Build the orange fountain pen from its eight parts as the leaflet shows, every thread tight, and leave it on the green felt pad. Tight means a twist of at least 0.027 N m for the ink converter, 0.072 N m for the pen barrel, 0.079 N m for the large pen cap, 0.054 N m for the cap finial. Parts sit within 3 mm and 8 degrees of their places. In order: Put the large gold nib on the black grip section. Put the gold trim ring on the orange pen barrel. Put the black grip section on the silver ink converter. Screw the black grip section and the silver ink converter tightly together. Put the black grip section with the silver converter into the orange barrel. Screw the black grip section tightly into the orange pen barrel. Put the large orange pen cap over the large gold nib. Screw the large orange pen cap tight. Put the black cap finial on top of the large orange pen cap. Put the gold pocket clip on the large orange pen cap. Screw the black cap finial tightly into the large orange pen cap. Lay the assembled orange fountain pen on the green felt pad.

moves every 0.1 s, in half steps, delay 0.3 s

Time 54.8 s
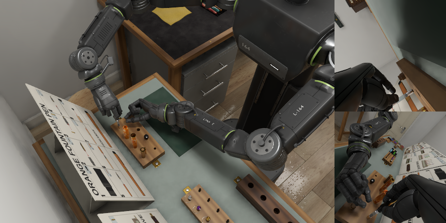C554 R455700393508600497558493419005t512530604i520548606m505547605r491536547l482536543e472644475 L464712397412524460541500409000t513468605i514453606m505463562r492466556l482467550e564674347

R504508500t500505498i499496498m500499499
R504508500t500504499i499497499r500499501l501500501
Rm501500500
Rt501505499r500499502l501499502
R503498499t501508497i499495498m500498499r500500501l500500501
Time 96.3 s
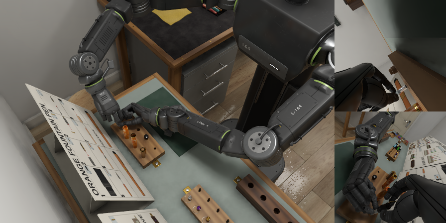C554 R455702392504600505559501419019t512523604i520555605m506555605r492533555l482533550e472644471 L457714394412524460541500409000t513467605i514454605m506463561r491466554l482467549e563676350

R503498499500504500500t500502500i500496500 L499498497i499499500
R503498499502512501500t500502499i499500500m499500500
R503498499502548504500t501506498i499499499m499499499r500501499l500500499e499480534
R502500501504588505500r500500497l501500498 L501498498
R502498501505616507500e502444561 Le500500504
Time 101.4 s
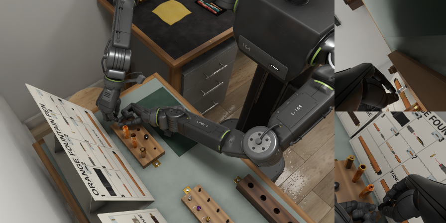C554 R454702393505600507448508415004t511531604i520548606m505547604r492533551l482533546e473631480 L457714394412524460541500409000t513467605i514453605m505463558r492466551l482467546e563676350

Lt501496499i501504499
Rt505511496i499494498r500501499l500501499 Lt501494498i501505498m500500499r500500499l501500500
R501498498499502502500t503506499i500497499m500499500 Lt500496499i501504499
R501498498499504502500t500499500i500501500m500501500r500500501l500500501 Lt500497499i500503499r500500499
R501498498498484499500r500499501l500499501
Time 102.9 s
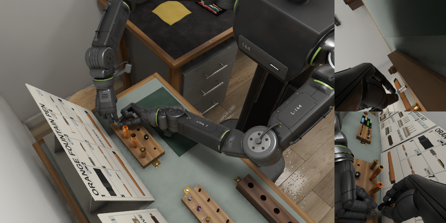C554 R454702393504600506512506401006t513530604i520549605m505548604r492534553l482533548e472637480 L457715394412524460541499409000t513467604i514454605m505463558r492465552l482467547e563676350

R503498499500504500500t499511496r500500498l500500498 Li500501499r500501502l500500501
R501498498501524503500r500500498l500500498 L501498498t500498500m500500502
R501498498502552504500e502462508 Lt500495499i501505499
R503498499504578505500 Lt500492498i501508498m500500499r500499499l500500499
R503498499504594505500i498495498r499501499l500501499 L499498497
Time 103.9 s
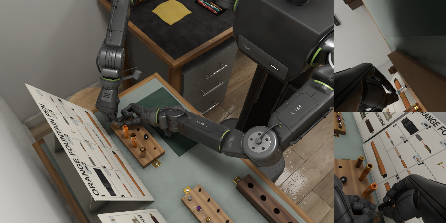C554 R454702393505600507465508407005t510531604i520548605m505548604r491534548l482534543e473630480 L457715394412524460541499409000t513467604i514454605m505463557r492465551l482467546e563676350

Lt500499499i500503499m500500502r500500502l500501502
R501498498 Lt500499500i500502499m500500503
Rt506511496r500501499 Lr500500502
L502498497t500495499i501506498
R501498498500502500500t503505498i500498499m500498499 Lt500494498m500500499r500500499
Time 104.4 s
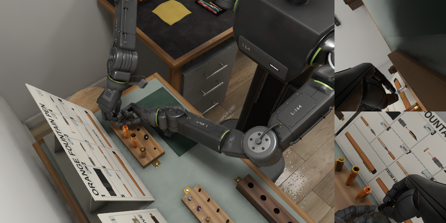C554 R454702393505600506438507422005t509531604i519547604m505548604r491535547l482535543e473627478 L457715394412524460541499409000t513467604i514453605m505463558r492465551l482467546e562676350

R501498498500504500500t499500500i500500499m500501500r500499501 Lt500496499i501505499l501499499
R501498498500484500500t500499500i500501500 L499500497t500498499i501504499
R503498499499452497500t500499500i500502500m500503500 Li500503499
R503498499498420496500t501498500i500502500m500503500 Lt500499499i500502499m500500501r500500501l500500501
R502498501494400494500t502499500i500502501m500502501r500500502l500499502 Lt500499500
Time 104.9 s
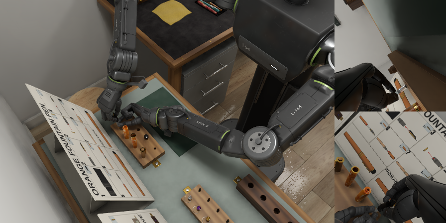C554 R454702392505600506437507422007t509529604i520548604m505548604r492535547l482535542e473627477 L457715394412524460541499409000t513467604i514453605m505463558r492465551l482466547e563676350

R501498498492392493500t503501500i500498501m500498501r500499508l500498508 L501498498t500498500r500500502
R501496498492390493500t503501500 Lt500494499i501508498r500500501
R502496497491410495500i500498500m500498500 L499498497t500493498i501509497m500500498r500500498l500500499
Rt501506499i500498499r500500501l501500501 Li501508498l500500498
Rt501511497i499496498m500498498r500500498l501500498 L500498496t500496498i501505498m500500497
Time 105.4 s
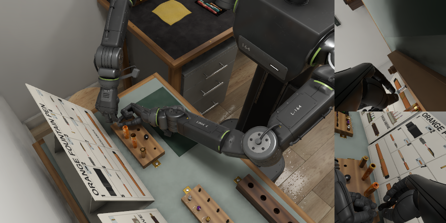C554 R454702393504600507487508401010t511528604i520549605m505550605r492534552l482533547e473631480 L457715394412524460541499409000t513467604i513453605m505463559r492465553l482466547e563676350

R503498499t501514496i499495498m500496498 Lt500497499i501504499m500500499
R503500499500500500500t501510497i499496499m500497499r500500497 Lt500497499i500503499
R501500498500504500500t501510497i499495498l500500498 L501498498t500498499i500502499m500500502r500500501l500500501
R501500498502524501500t501511496i499494498m500497499r500500498e501480503 Li500502499r500500502l500500502
R501500498502552504500r500500498l500500498 Lm500500502
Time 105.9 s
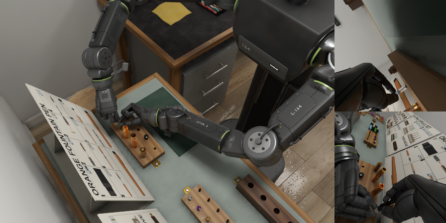C554 R454702392504600505519504402005t513530604i520548605m505548604r492534553l483533548e472638479 L457715394412524460541499409000t513467604i514454605m505463556r492465550l482466545e563676350

R503498499504580505500r500500498l500500498 L499498497m500500502r500500502
R503498499504594505500r500500498e504444500 Lt500493498i501507497m500501500r499500500
R503498499504600505500 Li501508497m500500498r500500498l500500499
R504498498503602506500r500501498l500501498e503470483 Lt500493498l500500498
R502498497501584505500
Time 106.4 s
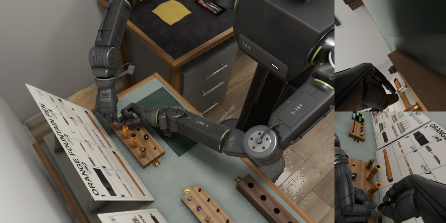C554 R454702393504600507491507401005t512530604i520548605m505548604r492534550l482533546e473634480 L457714394412524460541499409000t513467604i514453605m505463559r492466553l482466547e563676351

R500498496499556506500t505510497m500496498
R499498497498528503500
Rt506511497m499495498r500501499l500501499
hold
Lm500500499
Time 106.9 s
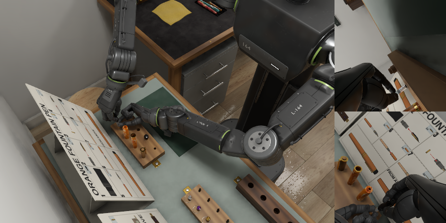C554 R455702392504600506440507420004t510531604i520547605m506548604r492535548l482534544e473627478 L457714394412524460541499409000t513466604i514454605m506463557r492466551l482466546e563676350

Rt507512496m500497498r499501499
R501498498502514501500
R501498498502536501500 Lr500499499
R501498498502558504500
R501498498502572504500e500496459
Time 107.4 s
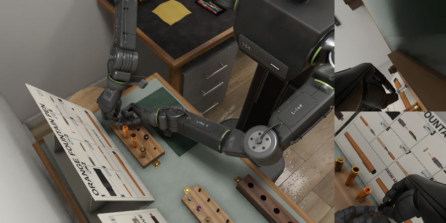C554 R454702392504600506438507422004t510530604i520546605m505547604r492536547l482535543e473628478 L457714394412524460541499409000t513466604i514454605m506463556r492466550l482466546e563676350

R501498498502562504500t508512496i498495498m500498499 Lt499494498
R501498498501542503500
hold
hold
hold
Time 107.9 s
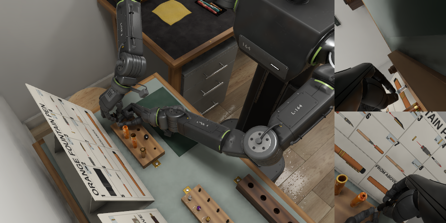C554 R455702392504600505414507449004t510531604i520547605m505546603r491536547l482535543e473627473 L457714394412524460541500409000t513467604i514454605m506463556r492465550l482466545e563676350

Lm500500499l500499499
hold
R501500498502514501500t509512496i499493497
R501500498502536501500
R502500497503558502500
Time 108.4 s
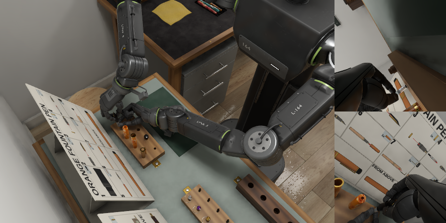C554 R454702393504600505411506454004t511531604i520548605m505546603r491536547l482535543e473627471 L457714394412524460541499409000t513467604i514454605m506463556r492465550l482466545e563676350

R502500497503570502500e506494437
R502500497503562502500
hold
R501500498502520501500
R501498498502508501500
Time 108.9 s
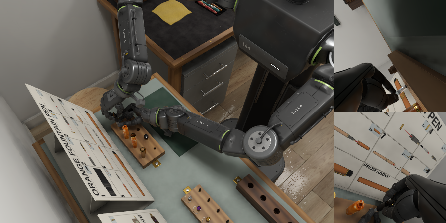C554 R454702393505600505402506481003t511530604i520547605m505545603r491536547l482535543e473627466 L457714394412524460541499409000t513467604i514455605m506463555r492465550l482465545e563676350

hold
L501500498
R501500498500500500500 Li501507498m500500499r499500499
hold
L499498497
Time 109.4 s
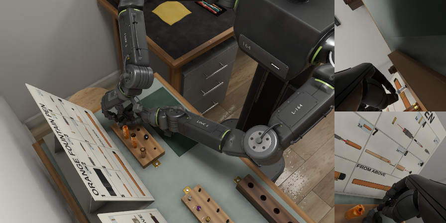C554 R455702393504600505400505494004t511530604i520547605m505545603r491536547l482535543e474626461 L457714394412524460541499409000t513467604i514455605m506463555r492465550l482465545e563676351

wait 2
R501500498501504498500t505507498i499496499
R499500497501500498500t500501500i500499500e502492492 Lt500496499i501505498
R499502497499466497500t500499500i500501500m500501500 Lt500497500i501503499m500500501r500500501l501501501
R501504498498426496500t501499500i500502500m500502500e495492553 Li500502499m500500502r500501502
R502506501497392494500t502499500i500503500m500503500 Lt500498499i500501499m500500503l501501502
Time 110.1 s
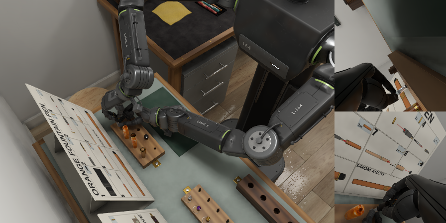C554 R455702392504600505400504494004t511530604i521547605m505545603r491536547l482535543e474626461 L457714394412524460541499409000t513467604i514455605m506463555r491465549l481465544e563676351

R503506502495374493500t502499499i500504500m500504500 Lm500500503r500501502
R503504502493368492500t502494499i500507500m500508501r500500501l500500501e495524585 Li500502500m500500503r500500502l500500502
R502502501492366493500m500508502r500498505l500498504 L501498498t500498499i501504499
R502502501491370492500t501495500r500499504l500499503 Lt500494498i501509497
R498500499490374494500i499502501l501498505 Lm500500499r500500499l500500499
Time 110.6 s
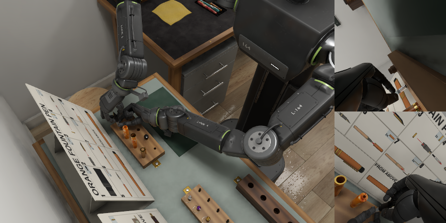C554 R455703392505600507418508443011t511527604i521551605m505549603r491536547l482535543e473626470 L457714394412524460541499409000t513467604i514453605m506463558r491466551l482467546e563676350

R499502497490374494500t500500501r501498503 Lm500500498
R498500496490372494500r501498503l501499503 Lm500500497r500500498l500500498
R501502498489368491500m501501501 L499500497
R504502498490368490500t500502500i500497500m501500501r500501503l500500501
R505502499490398490500t500506500i500494500m500496501l500500501 Lr500499499
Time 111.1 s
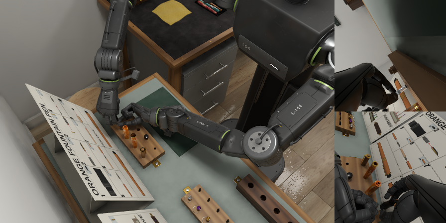C554 R454705393503600508490509401023t512521604i520557606m505556605r492534552l482533548e473632480 L457714394412524460541499409000t513466604i514454605m506463558r491466551l482466546e563676350

R506500497492436493500i500494500m500495500 L502498497m500500499
Rt500505500i500494500m500494500 Ll501499499
Rt500505500m500494500
Rt501504499i500497499m500498499 L499498497
Rt501508497i499495498m500497498r500500498l500500499 Lr500500499
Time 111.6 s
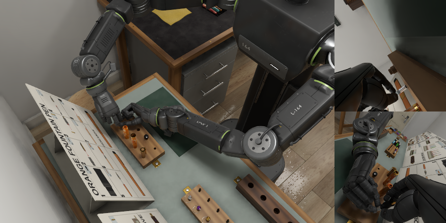C554 R454705392504600505556502417013t512526605i520551606m505553606r492534556l482533550e472645471 L457715394412524460541500409000t513466604i514454605m506463556r491465550l482466545e563676350

Rt501509497i499495498m500497498l501500498
Rt501510497i499495498r500500497 Lm500500499
Rl501500498
Ri499494498r500500498l500500498
Rm499497499r500500498l500500498
hold
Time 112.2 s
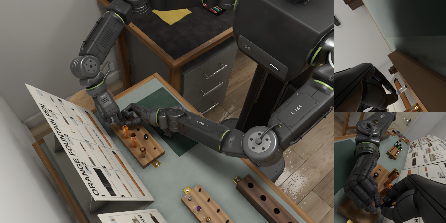C554 R454705393504600505558502419007t513529604i520548605m506549605r492534553l483533548e473645470 L457714394412524460541500409000t513466604i514455605m506463555r491465549l482465544e563676350

Rt501510497r500500498l500500498
Rm500497499r500500498
Rr500500498l500500498
Rt501511497i499494498r500500498l500501499
Rt501511496l500501499
Rr499501499
Rt501511496i498493498l500501499 L502498497t500495499i501506498
L504498498t500498499i500502499
Rt501512496r500501499 L507496499502498501500t500501500i500499500
Ri499492497l500501499 L518494505i500499500
Rr500501499 L530492512t500502500i500499500
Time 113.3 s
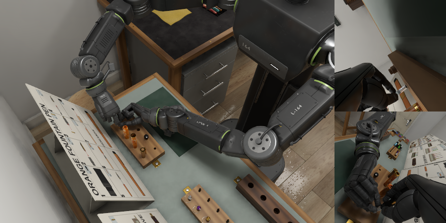C554 R454705392504600505558502419006t513530604i520548606m505548605r491534548l482534543e473645470 L457714394412524460541500409000t513467604i514455605m506463555r491465549l482465544e563676350

R501482498r500501499 L538490517t500503500i500498500
R501462498e499478497 L540488518t500505500i499495500m500501503r500500502l500500501
R503434499499500502500 L543482518t500505500m500501504l500500503
R506412501498500503500 L549474519t500503501r500502503
R510390503494500506500 L564470502498502503500r500502503
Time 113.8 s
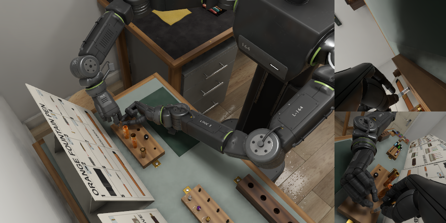C554 R454705392504600505558502419005t512530604i521548606m505548605r492536547l482535542e473645470 L461713395412524459542500409000t513469604i514452605m506463555r491465549l482465544e564676349

R514374499492500507500e501446523 L577468477496500507500t500499501m499500504r500501504l500502503e549488447
R532382477 L587476448496500511500t500496499i500502500
R556406447495500504500 L587486423495500513500t501487496i502510497m500500501r500499501l500501501
R576440419 L570498413495500513500t500498500i500502501m500499501r500500501l500500501e588506442
R584468405e505478434 L543506412496500511500t500496499i500503499
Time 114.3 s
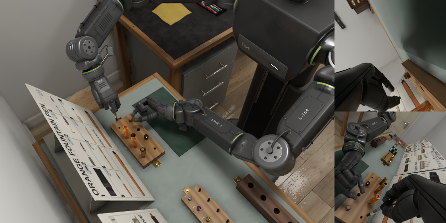C554 R455686392501600502558501418005t512530604i521548605m505548605r492536547l482535542e472637474 L472709396411522459542500409003t513472605i513448605m505464560r492466554l482467549e569675343

R572496419 L512512431t501488495i502511495m500500499r500500499l501500499
R552518445 L488514449497500505500t500502500i500500501m500500501r500500501l501500500
R530522471 L482510471t501491497i502509497m500500499r500500499l500500499
R516516488 Lt503480490i504521489m500500498r500500498l500500498
Lt500503501i499500500m500500501r500500501l500500501
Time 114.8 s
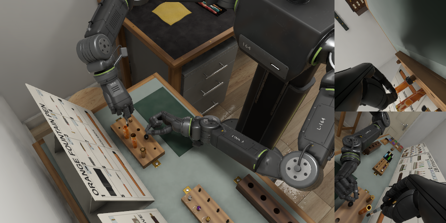C554 R468677377499600501558501418005t512531604i521548605m505549605r492536547l482535542e473630467 L482709381410515459542501409000t513464602i514456603m505463561r492466555l482467549e584675332

Lt501493497i501509496m500501500r500500499l501500500
Rt503511496i497492497m500496498 Lt501502501i500499500m500500502r500500502l500500502
Lt500503501i499497501
R502498501498500499500
R501500503494500499500 Lt500502501
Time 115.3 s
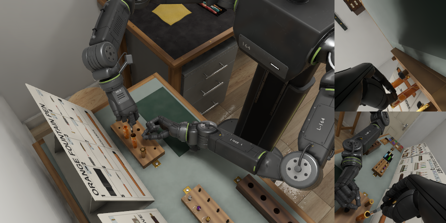C554 R470679375500600501558501418005t512531604i521548605m505549605r492536547l482535542e473631464 L479710378410514459542500409000t513465603i514457604m505464561r492466554l482467549e584676333

R500502504489500496500
R501506505487500495500
R501508505489500496500
R502508504492500498500
hold
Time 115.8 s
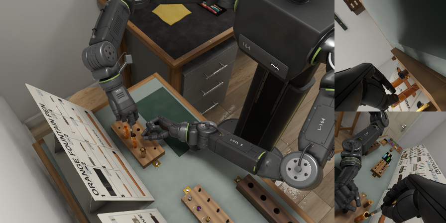C554 R470680375501600497558497419005t512530604i519548606m505548604r492536547l482535542e473632465 L479710378410514459542500409000t512468604i513453605m505463562r492466556l482467550e584676333

hold
hold
hold
R502500501502500497500
R502500501505500496500
hold
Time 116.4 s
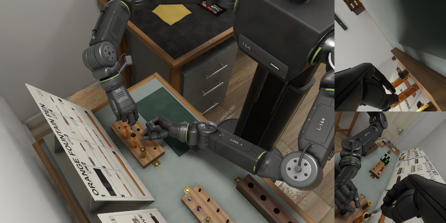C554 R470681375502600493558493419005t512530604i519548606m505548604r492536547l482535542e473634467 L479710378410514459542500409000t512468604i513453605m505463562r492466556l482467550e584676333

Rt501512496m500497499
hold
hold
R504506500
R504516500
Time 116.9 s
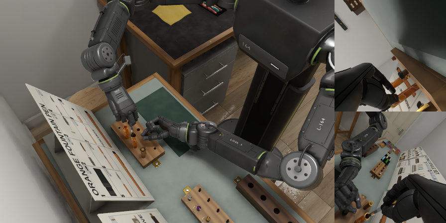C554 R470681375504600495558493419005t512530604i519548606m505548605r492536547l482535542e473635466 L479710378410514459542500409000t512468604i513453605m505463562r492466556l482467550e584676333

R504526500
R504532500
R503536499e500514491
R503538502
R502540501
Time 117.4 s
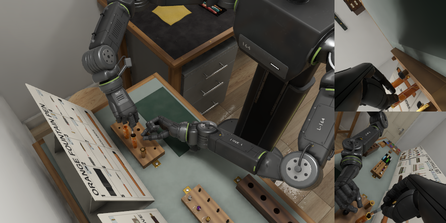C554 R471684375504600495558493419005t511530604i519548606m505548605r492536547l482535542e473636466 L479710378410514459542500409000t512468604i513453605m505463562r492466556l482467550e584676333

R504540500
R504540500
R504536500
R502524501
L502498501
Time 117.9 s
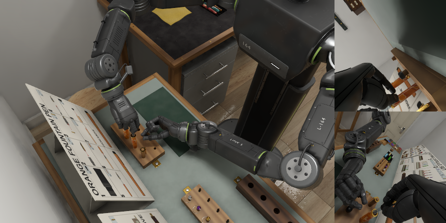C554 R471692375505600495558493419005t511530604i519548606m505549605r492536547l482535542e473639465 L479710378410514459542500409000t512468604i513453605m505463562r492466556l482467550e585676333

hold
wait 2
R502506501
R501514503t503511496i499491496
R501514503
hold
